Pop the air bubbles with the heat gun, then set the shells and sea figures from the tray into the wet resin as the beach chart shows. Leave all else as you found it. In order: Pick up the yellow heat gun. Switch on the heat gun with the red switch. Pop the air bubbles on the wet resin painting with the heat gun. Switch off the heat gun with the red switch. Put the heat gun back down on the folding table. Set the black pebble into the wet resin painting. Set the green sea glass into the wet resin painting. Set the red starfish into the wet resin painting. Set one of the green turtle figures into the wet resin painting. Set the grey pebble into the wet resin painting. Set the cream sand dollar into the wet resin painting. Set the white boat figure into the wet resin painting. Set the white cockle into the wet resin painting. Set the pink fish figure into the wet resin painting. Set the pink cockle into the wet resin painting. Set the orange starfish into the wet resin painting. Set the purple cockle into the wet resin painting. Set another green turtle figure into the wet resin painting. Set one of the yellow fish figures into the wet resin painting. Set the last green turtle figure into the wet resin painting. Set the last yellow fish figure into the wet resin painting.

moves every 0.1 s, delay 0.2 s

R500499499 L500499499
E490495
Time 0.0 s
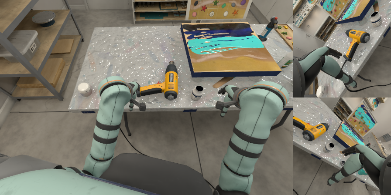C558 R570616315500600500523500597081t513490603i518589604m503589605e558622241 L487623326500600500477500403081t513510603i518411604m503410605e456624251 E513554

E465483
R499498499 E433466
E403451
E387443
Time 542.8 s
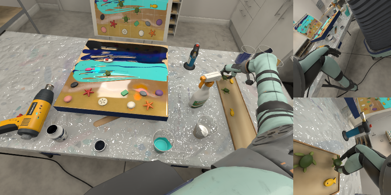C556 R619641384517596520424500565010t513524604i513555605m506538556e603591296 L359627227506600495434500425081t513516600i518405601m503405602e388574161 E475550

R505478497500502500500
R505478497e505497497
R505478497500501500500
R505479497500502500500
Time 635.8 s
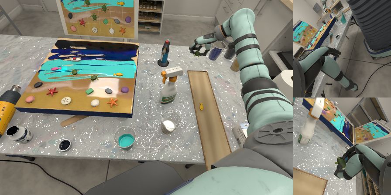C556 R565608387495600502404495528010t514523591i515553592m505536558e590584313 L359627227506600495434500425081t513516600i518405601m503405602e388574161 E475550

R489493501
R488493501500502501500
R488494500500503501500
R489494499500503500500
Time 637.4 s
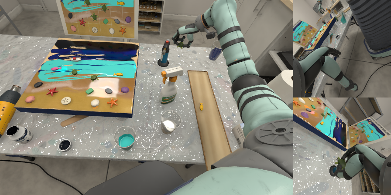C556 R544600389496600503409495542010t514523591i515553592m505536558e585584316 L359627227506600495434500425081t513516600i518405601m503405602e388574161 E475550

R487495499500502501500
R488496497500502500500
R488497496501502500500
R488497497501502500500
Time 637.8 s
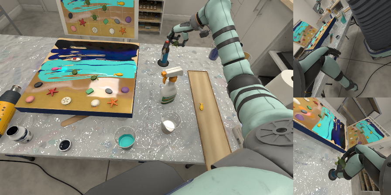C556 R538598388496600503411495545010t514523591i515553592m505536558e582585317 L359627227506600495434500425081t513516600i518405601m503405602e388574161 E475550

R488497497500502500500
R488497497500502500500
R488497498500502500500
R487498497
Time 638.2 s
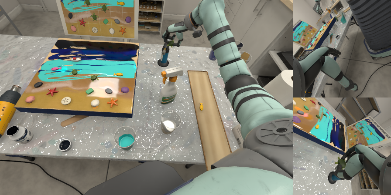C556 R531598387496600503412495548010t514523591i515553592m505536558e580586317 L359627227506600495434500425081t513516600i518405601m503405602e388574161 E475550

R488499495500501501500
R489500495500502501500
R489500495
R491500496500501500500
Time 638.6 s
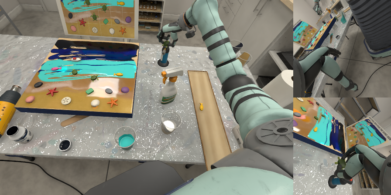C556 R526598386496600503414495550010t514523591i515553592m505536558e578587317 L359627227506600495434500425081t513516600i518405601m503405602e388574161 E475550

R493499497500501500500
R495499497
R497499498500501500500
hold
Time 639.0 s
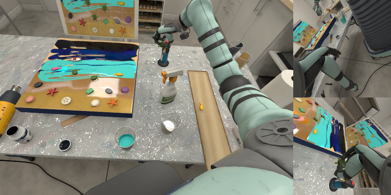C556 R522598385496600503414495551010t514523591i515553592m505536558e577588317 L359627227506600495434500425081t513516600i518405601m503405602e388574161 E475550

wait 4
R502499499
hold
hold
hold
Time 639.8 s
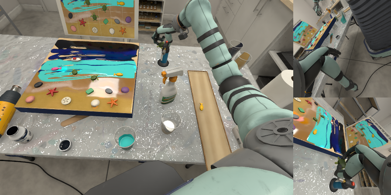C556 R522598384496600503415495552010t514523591i515553592m505536558e577588317 L359627227506600495434500425081t513516600i518405601m503405602e388574161 E475550

R499498499
R498498498
R496498497
R493499497
R491499496
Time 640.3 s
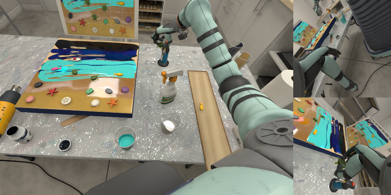C556 R521598384496600503415495552010t514523591i515553592m505536558e576588317 L359627227506600495434500425081t513516600i518405601m503405602e388574161 E475550

R489499494500501500500e492504500
R488499493
R488499494500501501500
R488499494
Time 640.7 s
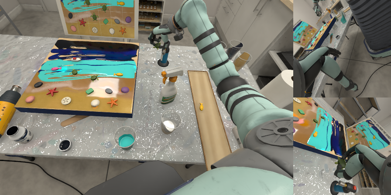C556 R517598383496600503415495552010t514523591i515553592m505536558e574589317 L359627227506600495434500425081t513516600i518405601m503405602e388574161 E475550

R488500494500501500500
R487500494
R487499494
R488499494500501501500
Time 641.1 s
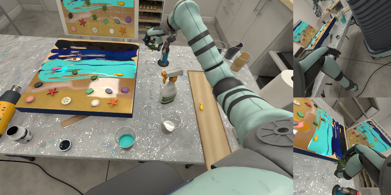C556 R510599380496600503416495554010t514523591i515553592m505536558e571590318 L359627227506600495434500425081t513516600i518405601m503405602e388574161 E475550

R488500493
R488499493500501500500
R488499494
R488499494
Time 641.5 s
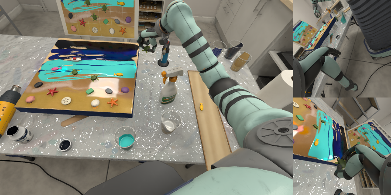C556 R504599377496600503416495555010t514523591i515553592m505536558e568591318 L359628227506600495434500425081t513516600i518405601m503405602e388574161 E475550

R488499494500501500500e489503500
R488499494
R488500493
R488500493500501501500
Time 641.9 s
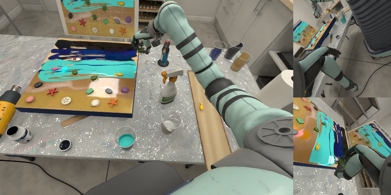C556 R498599375496600503417495556009t514523591i515553592m505536558e564592318 L359628227506600495434500425081t513516600i518405601m503405602e388574161 E475550

R489499495
R488499495
R488500494
R488500494
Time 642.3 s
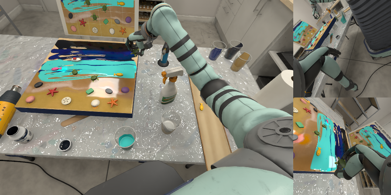C556 R493599373496600503418495557009t514523591i515553592m505536558e562592318 L359628227506600495434500425081t513516600i518405601m503405602e388574161 E475550

R487500494
R488501494
R489502494500499500500
R488502493
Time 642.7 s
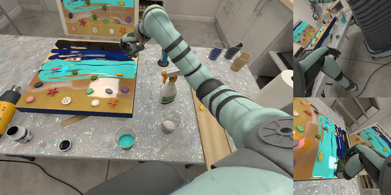C556 R486600370496600503418495557009t514523591i515553592m505536558e558593318 L359628227506600495434500425081t513516600i518405601m503405602e388574161 E475550

R488501493500499500500
R488500494500498500500
R488501494
R489502494500497501500
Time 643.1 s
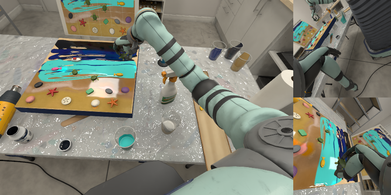C556 R480602368496600503417495555009t514523591i515553592m505536558e554593318 L359628227506600495434500425081t513516600i518405601m503405602e388574161 E475550

R489501494500497501500e490503497
R489502493500497500500
R489502493500497500500
R489502493500496500500
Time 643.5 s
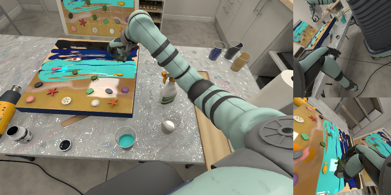C556 R474603365496600503415495552009t514523591i515553592m505536558e550594317 L359628227506600495434500425081t513516600i518405601m503405602e388574161 E475550

R489502493500496500500
R489502493500497501500
R489502492500497501500
R489502492501496500500
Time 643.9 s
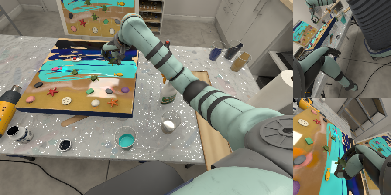C556 R469605362496600502412495547009t514523591i515553592m505536558e546594317 L359628227506600495434500425081t513516600i518405601m503405602e388574161 E475550

R489502493501496500500
R489502494500496500500
R489502494500497500500
R489502493500497501500
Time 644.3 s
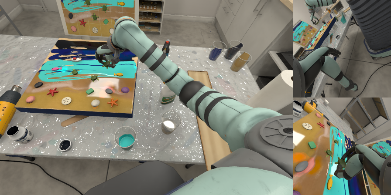C556 R464606360496600503410495543009t514523591i515553592m505536558e544594317 L359628227506600495434500425081t513516600i518405601m503405602e388574161 E475550

R490503493500496501500
R489503493500496500500
R489502493500496500500
R489502493500497500500
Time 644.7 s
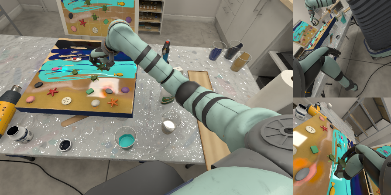C556 R458608357495600502407495537009t514523591i515553592m505536558e539594316 L359628227506600495434500425081t513516600i518405601m503405602e388574161 E475550

R488502493500497500500
R489502493500496500500
R489502493500496501500
R489503494500497501500
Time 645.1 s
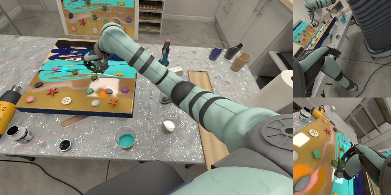C556 R452610354496600502405495532009t514523591i515553592m505536558e535593315 L360628227506600495434500425081t513516600i518405601m503405602e388574161 E475550

R490503494500497500500
R490503494500496500500
R489503493500496501500
R489504493500496500500
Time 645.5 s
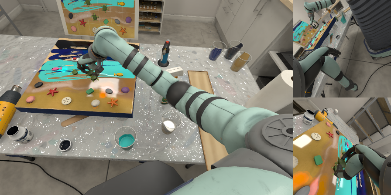C556 R447612352496600501404495527009t514523591i515553592m505536558e533593315 L360628227506600495434500425081t513516600i518405601m503405602e388574161 E475550

R489504494501496500500e494493503
R489504494501496501500
R490504495500496501500
R490505494500496500500e492493502
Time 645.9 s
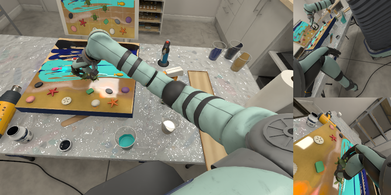C556 R441614349495600502402495520009t514523591i515553592m505536558e529591315 L360628227506600495434500425081t513516600i518405601m503405602e389574161 E475550

R490505495500496500500e494489505
R491506496500495500500e494489505
R490506496500495501500e492490504
R490506497500496501500
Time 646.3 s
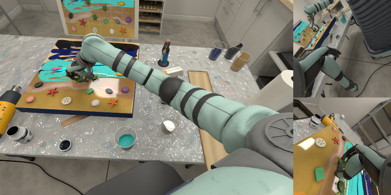C556 R436618347495600501401495514009t514523591i515553592m505536558e526587316 L360628227506600495434500425081t513516600i518405601m503405602e389574161 E475550

R491506497500496500500
R493505497500496500500
R494503497500497501500
R496502498
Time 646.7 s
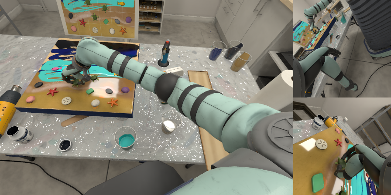C556 R432621346495600501400495508009t514523591i515553592m505536558e523585316 L360628227506600495434500425081t513516600i518405601m503405602e389574161 E475550

R498501498500499500500
hold
hold
hold
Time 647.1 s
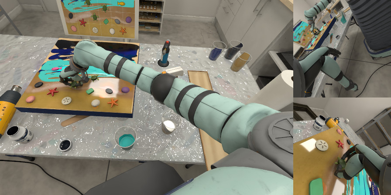C556 R429622345495600500400495504009t514523591i515553592m505536558e520585315 L360628227506600495434500425081t513516600i518405601m503405602e389574161 E475550

R502499499
R502501499
R501502498
R501503498
R501502498501500500500
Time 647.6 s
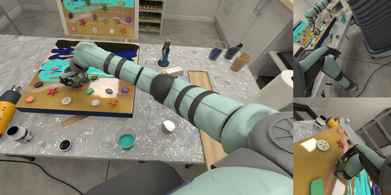C556 R429623345495600500400495504009t514523591i515553592m505536558e520585315 L360628227506600495434500425081t513516600i518405601m503405602e389574161 E475550

R502501499
hold
hold
hold
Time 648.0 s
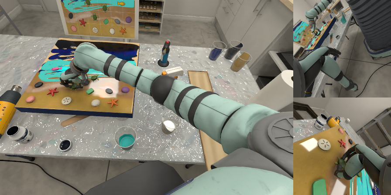C556 R429625344495600501400495504009t514523591i515553592m505536558e520586314 L360628227506600495434500425081t513516600i518405601m503405602e389574161 E475550

Rt500501499i500499499
R501498499t500501500i500499500
Rt500499500i500501500
Rt500498500i500502500
Rt500497500i500502499
Rt500496500i500503500
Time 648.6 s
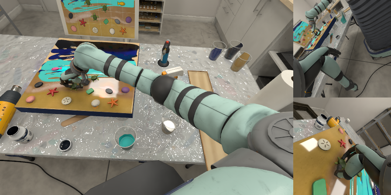C556 R429625344495600501400495504011t514522591i514554592m505536558e520586314 L360628227506600495434500425081t513516600i518405601m503405602e389574161 E475550

Rt499495500i499507500m500500502
Rt499497500i499506500m500500503
Rm500500504
hold
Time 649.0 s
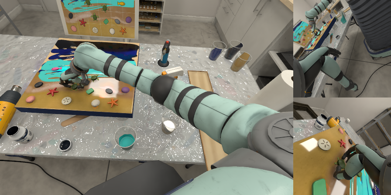C556 R429625344495600501400495504017t514518591i514558592m505536558e520586314 L360628227506600495434500425081t513516600i518405601m503405602e389574161 E475550

hold
hold
R502493499
R503488499
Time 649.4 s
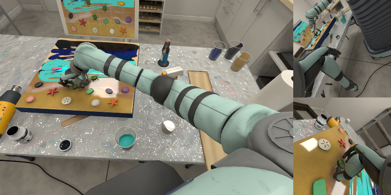C556 R429625344495600501400495504020t513516591i514562592m505536562e520586314 L360628227506600495434500425081t513516600i518405601m503405602e389574161 E475550

R504481500500502500500
R506476502499504500500
R511475505499508499500
R514476506500512498500
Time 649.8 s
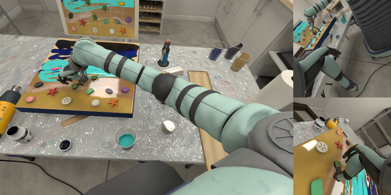C556 R430619344495600501400495506020t513517591i514562592m505536562e521585315 L360628227506600495434500425081t513516600i518405601m503405602e389574161 E475550

R516478508500515498500
R518480509499516498500
R520483510499517498500
R522487511499517499500
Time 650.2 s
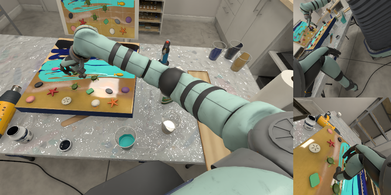C556 R437608348498600501404498529020t513516591i514562592m505536562e527582320 L360628227506600495434500425081t513516600i518405601m503405602e389574161 E475550

R524489512500517499500
R525490513500517499500
R524491512500516500500
R522492510500515500500
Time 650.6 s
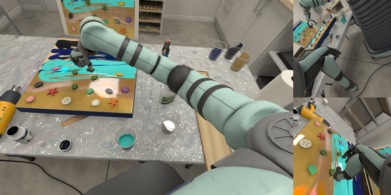C556 R447603354500600501415499553020t513516591i514562592m505536562e534582322 L360628227506600495434500425081t513516600i518405601m503405602e389574161 E475550

R518494507500511500500
R512495505500507500500
R506497503500504500500
hold
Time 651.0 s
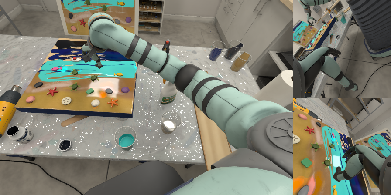C556 R454601357499600501425499566020t513516591i514562592m505536562e538583323 L359628227506600495434500425081t513516600i518405601m503405602e388574161 E475550

hold
hold
R502498499 B500501500
B504507498
B510519495
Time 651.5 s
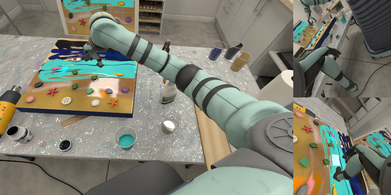C556 R454601357499600501427499568020t513516591i514562592m505536562e539582323 L360628227506600495434500425081t513516600i518405601m503405602e388574161 E475550

R497500500500500499500 B516531493
B521540491
B525547489
B526550488
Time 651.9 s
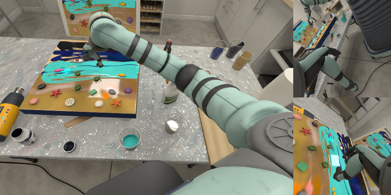C556 R453601358499600501427499568020t513516591i514562592m505536562e536582323 L358627227505600495434499425081t513516600i518405601m503405602e385574162 E475550

B525548488
B522542490
B517533492
B511521495
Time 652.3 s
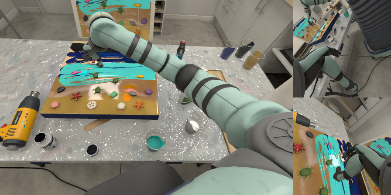C556 R455601357500600501427500568020t513516591i514562592m505536562e539582323 L360628227506600495434500425081t513516600i518405601m503405602e388574162 E475550

B505509498
hold
hold
hold
